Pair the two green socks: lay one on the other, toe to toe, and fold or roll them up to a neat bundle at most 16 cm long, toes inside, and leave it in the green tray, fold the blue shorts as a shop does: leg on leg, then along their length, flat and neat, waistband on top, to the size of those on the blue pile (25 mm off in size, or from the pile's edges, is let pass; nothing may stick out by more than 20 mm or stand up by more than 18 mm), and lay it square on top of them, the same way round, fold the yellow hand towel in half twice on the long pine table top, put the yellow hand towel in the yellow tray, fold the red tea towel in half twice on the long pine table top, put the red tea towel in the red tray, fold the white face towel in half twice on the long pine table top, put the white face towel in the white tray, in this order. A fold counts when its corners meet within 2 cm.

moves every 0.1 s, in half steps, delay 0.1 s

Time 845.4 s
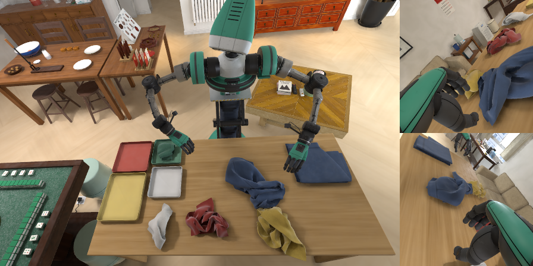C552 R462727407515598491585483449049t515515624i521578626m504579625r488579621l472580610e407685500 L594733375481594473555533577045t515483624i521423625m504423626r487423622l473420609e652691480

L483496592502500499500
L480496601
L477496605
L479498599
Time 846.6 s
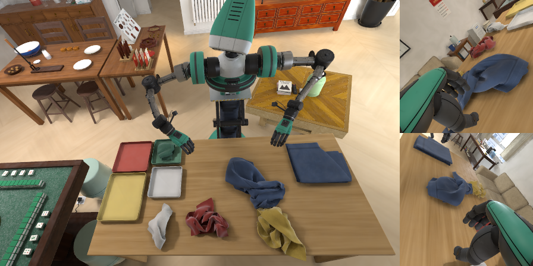C552 R462727407515598491585483449049t515515624i521578626m504579625r488579621l472580610e407685500 L587732413482595474555531577045t515483624i521423625m504423626r487423622l473420609e662670505

L491504499502500499500i500501500m500502499r500504500l500505500
L480512497504498499500t500486498i500507499m500505499
L463520492507496495500t499497500i500503500m500502500
L446528488509494495500t500490498i500506499m500504499
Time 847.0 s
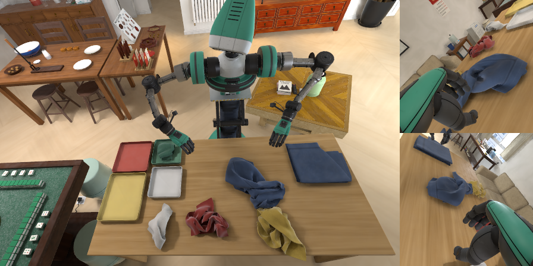C552 R462727407515599491585483449049t515515624i521578626m504579625r488579621l472580610e407685500 L584734413483596476555529578034t515476624i521427625m504427625r487427622l473425609e662672503

L432536485511492494500t500504501i500499501m500500501e477578434
L426542485512492491500
L428544484512492491500i500498501m500499501
L435544486512492491500
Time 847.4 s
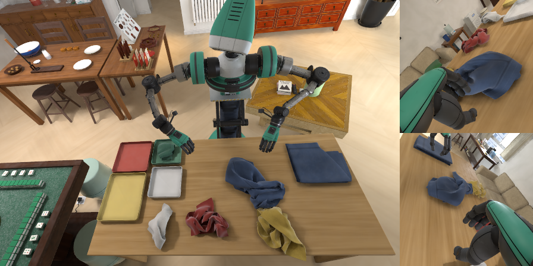C552 R462727407515599491585483449049t515515624i521578626m504579625r488579621l472580610e407685500 L569742410489598484552520583035t515477624i521428625m504428626r487427622l473425609e657688490

L446544488510492492500
L458546490509494495500
L469548492509496495500
L476546494507496495500
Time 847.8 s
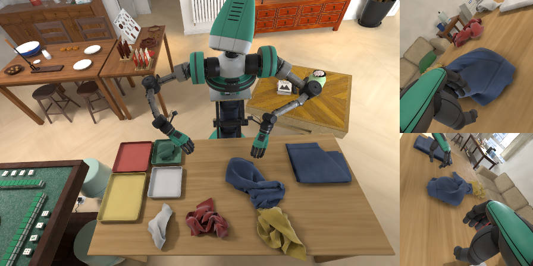C552 R462727407515599491585483449049t515515624i521578626m504579625r488579621l472580610e407685500 L559752407495599491548510587036t515478624i521428626m504428626r487427622l473425609e647702479

L483544494505498496500
L488542492506498498500
L493536492504498499500
L496530495
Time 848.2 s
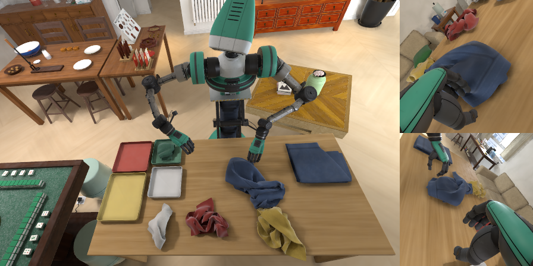C552 R462727407515599491585483449049t515515624i521578626m504579625r488579621l472580610e407685500 L556762406497600496547505588036t515478624i521428626m504428626r487427622l473425609e641707475

L499520496502500499500
L499512498
L500506500
hold
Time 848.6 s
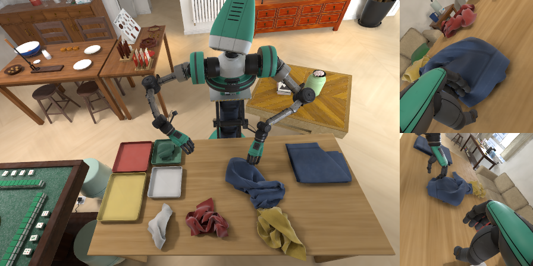C552 R462727407515599491585483449049t515515624i521578626m504579625r488579621l472580610e407685500 L555766405498600497547504588036t515478624i521428626m504428626r487427622l473425609e639709475

L500500500
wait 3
L499500498
L497502497500502500500
L493504494500504500500
L493506492500506500500
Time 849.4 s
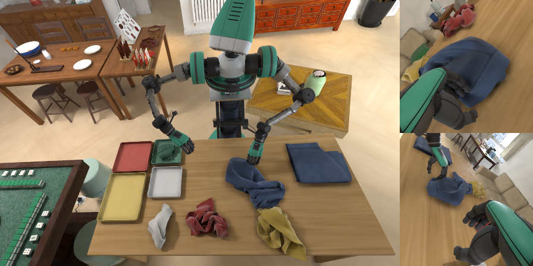C552 R462727407515598491585483449049t515515624i521578626m504579625r488579621l472580610e407685500 L555766405498600497547504588036t515478624i521428626m504428626r487427622l473425609e639710474

L493508492500506500500
L495512493500506500500
L497514497
L499516498
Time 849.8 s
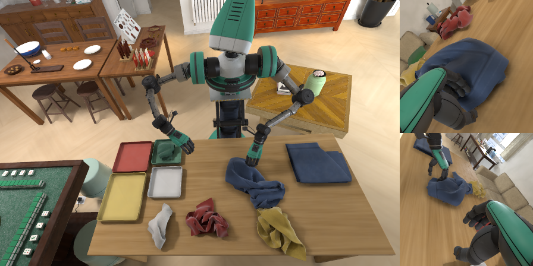C552 R462727407515599491585483449049t515515624i521578626m504579625r488579621l472580610e407685500 L554768403498600497551504586036t515478624i521428626m504428626r487427622l473425609e637710473

L500516500
L500514500
L500510500e499498498
L500508500
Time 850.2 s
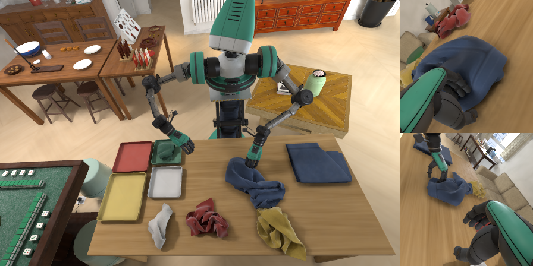C552 R462727407515598491585483449049t515515624i521578626m504579625r488579621l472580610e407685500 L553771403498600497551504586035t515478624i521428625m504428626r487427622l473425609e637711473

L501508502
hold
L501506502
Li500499500
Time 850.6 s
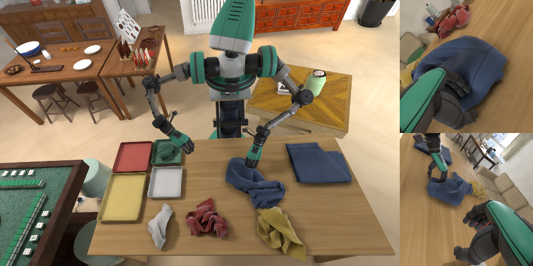C552 R462727407515598491585483449049t515515624i521578626m504579625r488579621l472580610e407685500 L553771403497600496551505586035t515478624i521428625m504428625r487427622l473425609e637711473

Lt500497500i500502500m500503500r500503500l500502500
L500506500t500495500i500504500m500505500r500506500l500504500
Lm500505500l500504500
L499506498t500496500i500504500m500505500r500506500l500505500
L499506498t500496500i500504500m500506500r500506500l500505500
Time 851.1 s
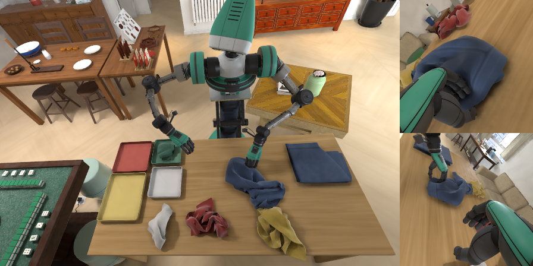C552 R462727407515598491585483449049t515515624i521578626m504579625r488579621l472580610e407685500 L553771403497600496551505586027t515474624i521431625m504432626r487432622l473429609e637711473

L499506498i500504500r500506500l500505500
Lt500496500i500504500m500506500r500506500l500505500
L499506498t500496500i500504500m500506499r500506500l500505500
L499506498t500496500i500504500m500506499r500506500l500505500
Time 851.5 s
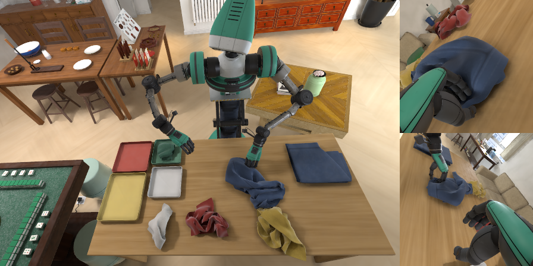C552 R462727407515598491585483449049t515515624i521578626m504579625r488579621l472580610e407685500 L553771402497600496551505586018t515470624i521435625m504438626r487439622l472435609e636711472

Lt500496500i500504500m500506500r500506500l500505500
L500506500t499496500i501504500m500505500r500506500l500505500
Lt499495500i501504500m500505500r500506499l500506500
Lt500495500i500504500m500506500r500506499l500506500
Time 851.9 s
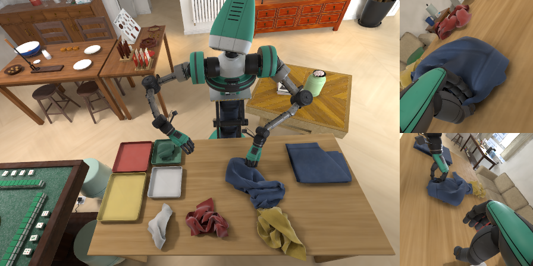C552 R462727407515598491585483449049t515515624i521578626m504579625r488579621l472580610e407685500 L552771401497600496551505586009t515466625i521440625m504445625r487446622l472441609e635711472

Lt500495500i500504500m500505500r500506499l500506500
Lt500494500i500504500m500506500l500506500
Lt500493499i500505500m500505499l500505500
Lt500492499i500505500
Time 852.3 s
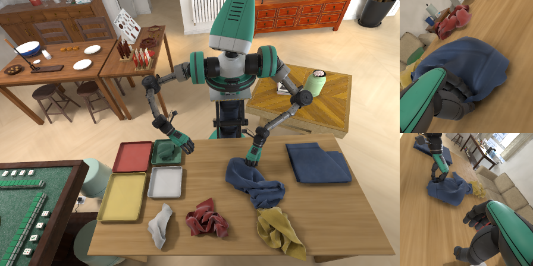C552 R461727407515598491585483449049t515515624i521578626m504579625r488579621l472580610e407685500 L552771401497600496551505586002t515463626i521444625m504449626r487452621l472449610e635711472

Lt500496499i500505500m501502499
Lt500496499i500506500
Li500507499
L503504501t501482494i499508497m500506497
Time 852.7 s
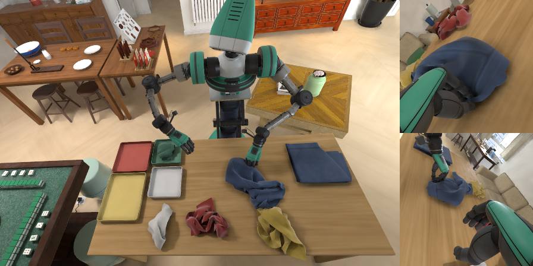C552 R462727407515598491585483449049t515515624i521578626m504579625r488579621l472580610e407685500 L552771401497600496551504586000t515463626i521447626m504449627r487453621l472451609e635711472

L503500501t503469487i498514493m501510495
L500490500t505459479i498519490m501513493
L499482498
L501472497
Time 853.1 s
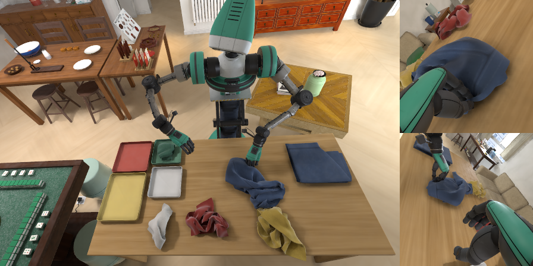C552 R462727407515598491585483449049t515515624i521578626m504579625r488579621l472580610e407685500 L552770401498600497551504586000t515460625i520447626m505450626r487453621l472451609e635711472

L500466496
L499460496
L499460496
L500462496
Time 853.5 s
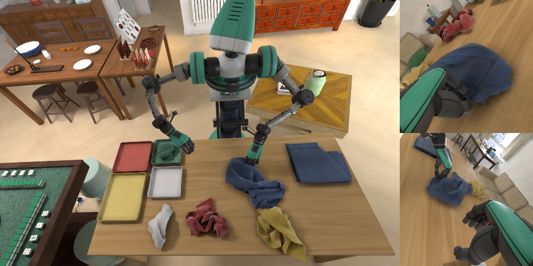C552 R462727407515598491585483449049t515515624i521578626m504579625r488579621l472580610e407685500 L552763400498600497551504586000t515460625i520447626m504450626r487453621l472451609e636709471

L500464496
L499468496
L497474499
L499480498
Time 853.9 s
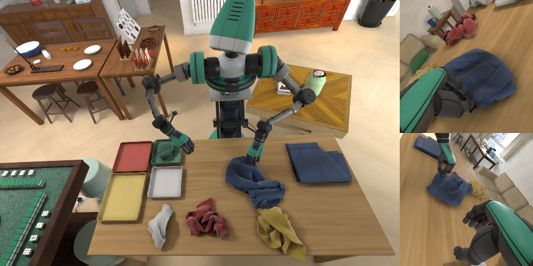C552 R462727407515599491585483449049t515515624i521578626m504579625r488579621l472580610e407685500 L552756400498600497551504586000t515460625i520447626m504450626r487453621l472451609e637707469

L501488497
L500494500
hold
hold
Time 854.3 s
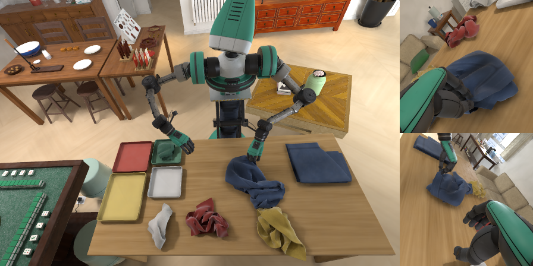C552 R462727407515599491585483449049t515515624i521578626m504579625r488579621l472580610e407685500 L552754399498600497551504586000t515460625i520447626m504450626r487453621l472451609e637706469

hold
L502496499498500501500
L502490499496500501500
L503480497494500502500
L504470494493500505500
L506458493491500505500e514482503
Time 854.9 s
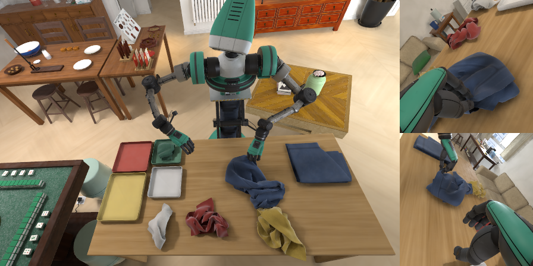C552 R462727407515599491585483449049t515515624i521578626m504579625r488579621l472580610e407685500 L552751399497600495551506586000t515460625i520447626m504450626r487453621l472451609e638706469

L505448492489500506500e517478504
L507436489486498507500
L508426488483498511500
L508420488483498511500
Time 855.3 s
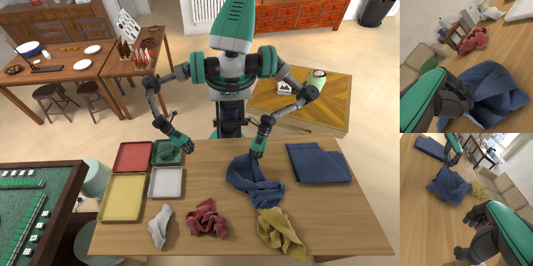C552 R462727407515598491585483449049t515515624i521578626m504579625r488579621l472580610e407685500 L553741397492599486550516585000t515460625i520447626m504450626r487453621l472451609e641702470

L508416486481500511500
L508414486481500511500
L506412487481498511500
L507412489481498511500
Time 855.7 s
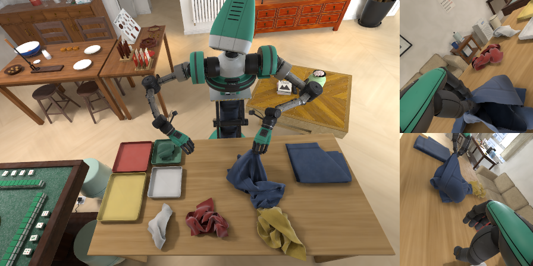C552 R462727407515598491585483449049t515515624i521578626m504579625r488579621l472580610e407685500 L555723393484595473548531582000t515459625i520447626m504450626r487453621l472451609e645698472

L507412491482498509500e513476501
L507412491482498509500e511476500
L505412490483498511500e508480499
L504414492483498511500
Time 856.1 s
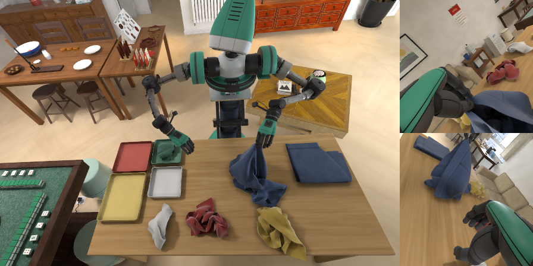C552 R462727407515599491585483449049t515515624i521578626m504579625r488579621l472580610e407685500 L556704390478589460544545578000t515459625i520447626m504450626r487453621l472451609e647693473

L505416496482498509500
L504414499482500509500
L504412499482500509500
L501412497483498511500
